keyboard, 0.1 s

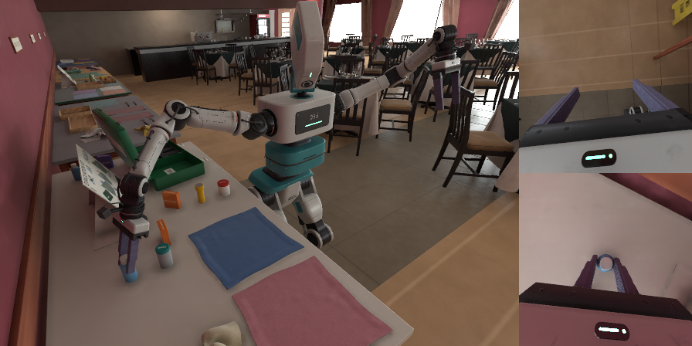R -431 643 617, -22 94 -26, -76 0 65, 39. L 740 312 1102, 18 95 -25, -81 0 -59, 128. Base. Camera 1500, -2 48 88, 100 3 0

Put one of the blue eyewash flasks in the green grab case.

R> d1 r6 x5
